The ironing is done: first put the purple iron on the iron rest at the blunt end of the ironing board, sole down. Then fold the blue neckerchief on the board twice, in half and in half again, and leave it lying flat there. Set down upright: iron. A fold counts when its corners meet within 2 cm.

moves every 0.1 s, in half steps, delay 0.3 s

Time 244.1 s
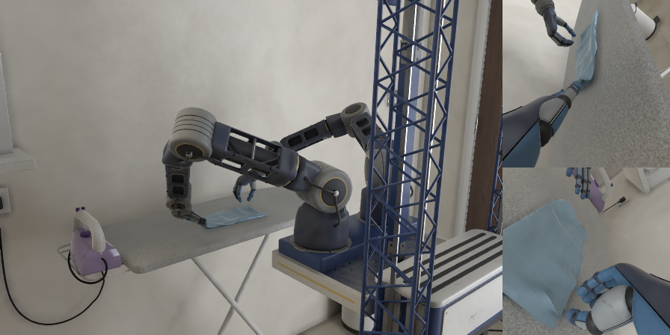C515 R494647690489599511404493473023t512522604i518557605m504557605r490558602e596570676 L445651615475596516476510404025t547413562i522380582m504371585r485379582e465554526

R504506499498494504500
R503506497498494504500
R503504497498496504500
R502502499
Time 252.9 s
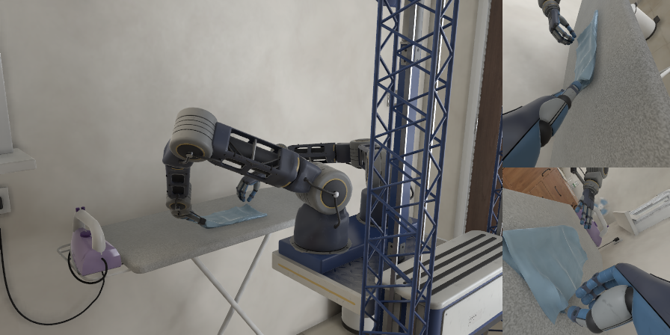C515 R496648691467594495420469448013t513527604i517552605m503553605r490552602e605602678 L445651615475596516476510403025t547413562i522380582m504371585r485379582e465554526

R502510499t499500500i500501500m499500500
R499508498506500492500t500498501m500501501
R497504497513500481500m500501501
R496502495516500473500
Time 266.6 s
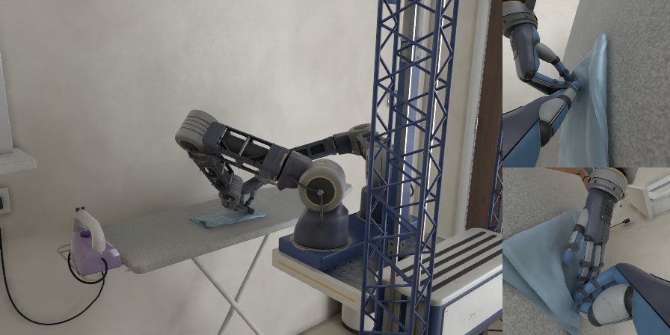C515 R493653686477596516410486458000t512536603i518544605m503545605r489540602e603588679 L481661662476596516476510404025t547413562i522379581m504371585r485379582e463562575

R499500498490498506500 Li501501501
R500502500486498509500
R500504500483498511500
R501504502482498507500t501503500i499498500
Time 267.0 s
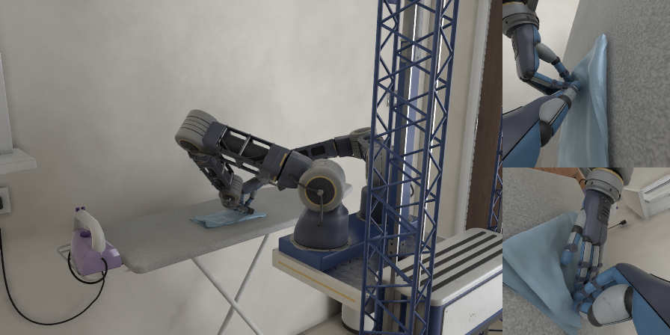C515 R493653685474596512411482458000t512536603i518544605m503545605r489540602e604592679 L481661662476596516476510404025t547413562i522379581m504371585r485379582e463562575

R500504500486496502500t501503499i499497499
R499504498492496499500t501504499i499496499m500499500 L500496497
R500504497t502505498i500495498m500498499 L499492496
Rt502506498i500494498 L498488494
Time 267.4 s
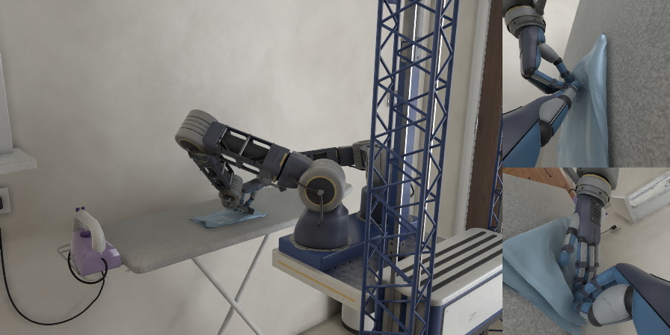C515 R493653686468595499413471460000t512537603i518544605m503546605r489540602e606604678 L481661662475596516476510404025t547413562i523379581m504371585r485379582e463562575

Rt502507498 L495484494i500500501
L491480489i499500500
Rr500499500 L487476485i499500500e501484476
R500500497i499494498 L483476480e500484472
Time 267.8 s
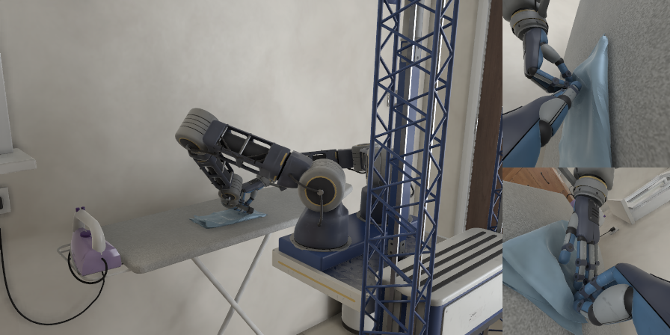C515 R493653686469595497414470459000t512538602i518543605m503545604r489540602e606604678 L480660662475596516476510403024t547413562i523380582m504371585r485379582e463560575

R500498497m500498500 L482480476i500501500
R500496497 L484482474i500498497
R500494497m500498499 L482484473
R496494495t502503499i500496498m500499499r500502500 L482486473
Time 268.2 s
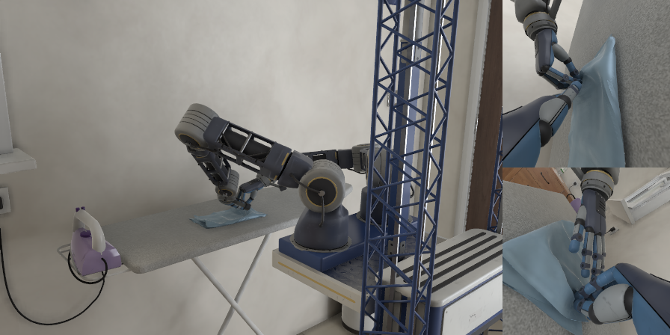C515 R493653686469595497414470459000t511539603i518543605m503545604r489540602e606604678 L477655658475596516476510403023t547413562i522382585m504371585r485379582e464555569

R492492494t502495501i500503500m500504500r500508500 L482486473
R492490494t502489502i500508500m500507501r500508499 L482488473
R493490495t501489501i500508500r500510500 L485490476
R496494495m500504500 L489494481
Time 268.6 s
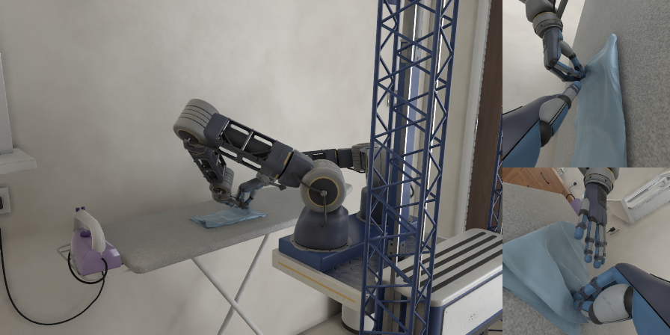C515 R492653685469595496414470459000t511538603i517543605m503544605r489540602e605604678 L473652653475596516476510404023t547413562i522382585m504371585r485379582e464553564

R499494498t500497500 L493494485
R500492497
R502490499
R502488499
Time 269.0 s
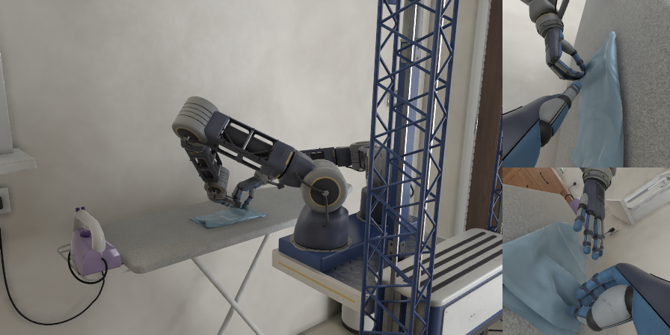C515 R491651684469595497414470459011t512528604i518551605m503551605r489551602e604602678 L470650649475596516476510404023t547413562i522382585m504371585r485379582e464551558

R503486500
R504484505505498496500
R503482510509494492500
R500486513509492489500
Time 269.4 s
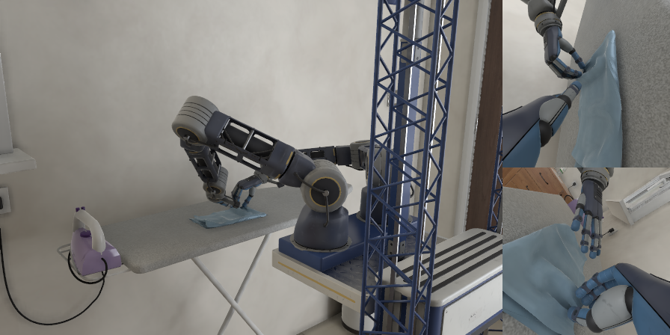C515 R491649684469595497414470459013t513527604i518552605m503552605r489552602e604601678 L469650648475596516476510403023t547413562i522382585m504371585r485379582e464551558

R500490518509494489500
R501492520511494491500
R500494518511494491500
R500496516508494491500
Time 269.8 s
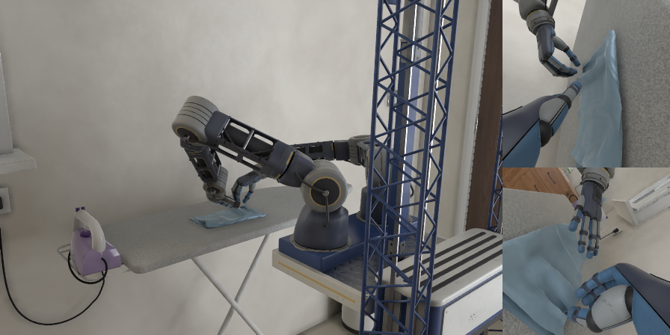C515 R491647687474596500414477455013t513527604i518552605m503552605r489552602e602596679 L469650648475596516476510403023t547413562i522382585m504371585r485379582e464551558

R501498510505496493500
R501498504503498497500
hold
hold
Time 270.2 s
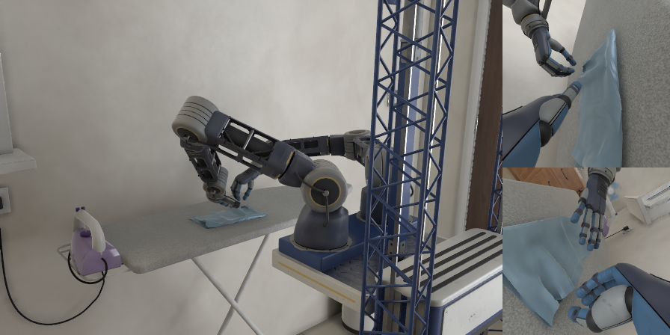C515 R491646691481598506415487449013t513527604i518552605m503552605r489552602e597592679 L469650648475596516476510403023t547413562i522382585m504371585r485379582e464551558

R504500499503496497500t500498500i500502500m500502500r500502500
R508500501505492493500
R511502501507488489500r500502500
R513506500507486486500
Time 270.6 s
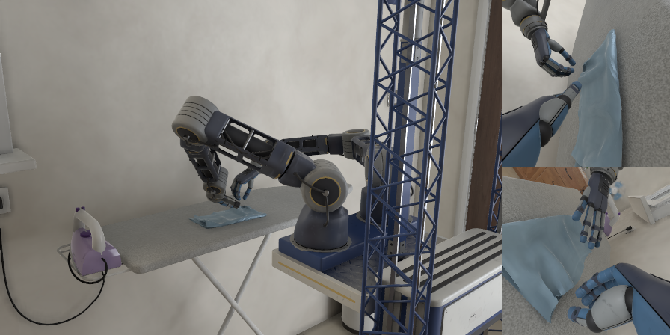C515 R491646692482598507415488448013t513527604i518552605m503552605r489552602e596592679 L469650648475596516476510403023t547413562i522382585m504371585r485379582e464551558

R511506501508486485500e480494498
R510506499508486488500
R507504499507488489500
R507504499506492492500
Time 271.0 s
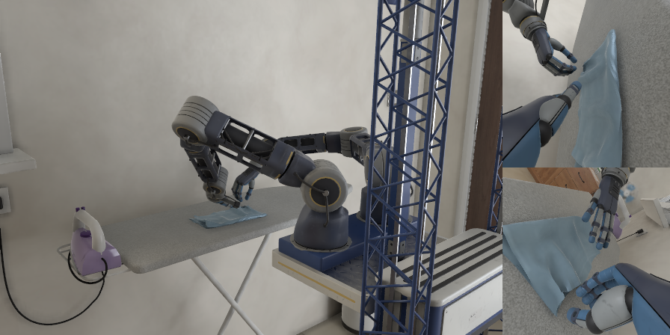C515 R494647693490599511420498440017t512525604i518554605m503554605r489554602e593590679 L469650648475596516476510403023t547413562i522382585m504371585r485379582e464551558

hold
hold
hold
R499502498502500496500
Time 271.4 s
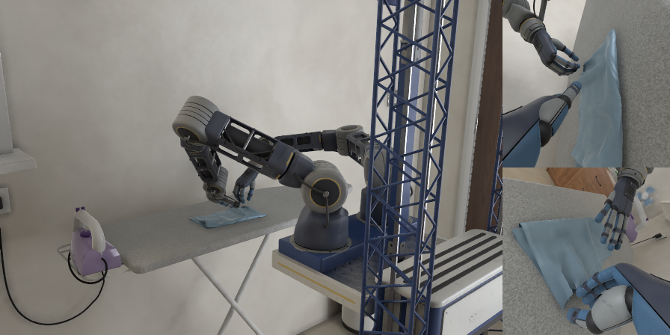C515 R495649693495599515425506435017t512525604i518554605m503554605r489554602e591589679 L469650648475596516476510403023t547413562i522382585m504371585r485379582e464551558

R496506495505500493500
R494506492508500494500
R494506492506500495500
R495508494503500495500
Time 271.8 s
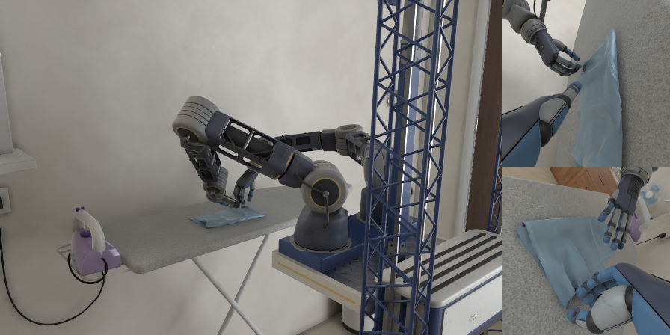C515 R495650693498599517425510434017t512525604i518554605m503554605r489554602e589588679 L469650648475596516476510403023t547413562i522382585m504371585r485379582e464551557

R495508497
R497506497495500507500
R502506499489500515500
R503504500484500519500
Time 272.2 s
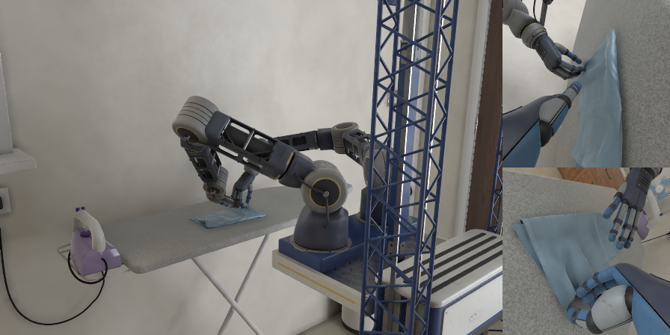C515 R494652692502598520426514435017t512525604i518554605m503554605r489554602e586587678 L469650648475596516476510403023t547413562i522382585m504371585r485379582e464551558

R503504500483500520500
R504502502483500520500
R504502502486500517500
R504500502491500511500
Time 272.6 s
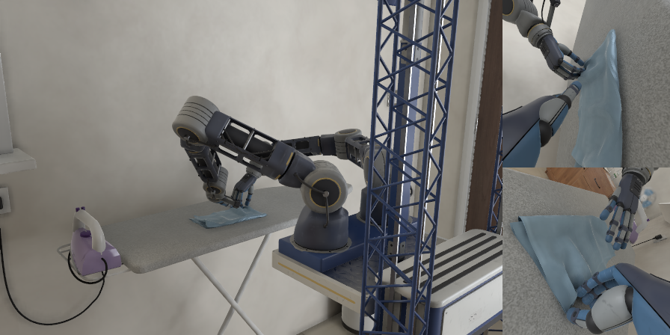C515 R493653692491599511425500434017t512525604i518554605m503554605r489554602e589592679 L469650648475596516476510403023t547413562i522382585m504371585r485379582e464551557

R502502499t500501500i500499500r500496500
R499502496497504503500t501506499i500497499m500499500r500494500
R499502493495508507500t501512497i500493498m501497499
R499502493492512509500t502516494i500491497m501495498e517524499
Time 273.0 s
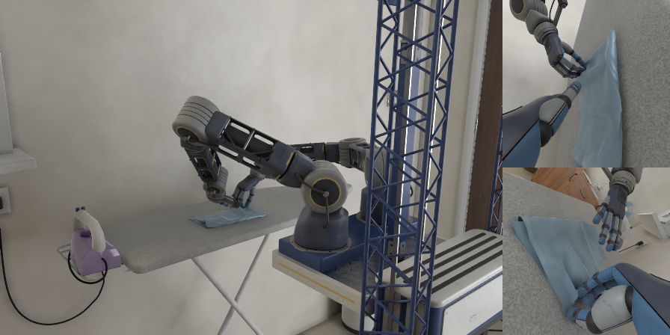C515 R493653692481598502425487435016t513525604i518554605m503554605r489554602e594600679 L469650648475596516476510403023t547413562i522382585m504371585r485379582e464551557

R500500494491512511500
R500500494492512512500t500504499i500498500m500498500r500499500
R500498497492514512500t500497502i500501501m500501501
R500498497498510504500t500496502r500499500
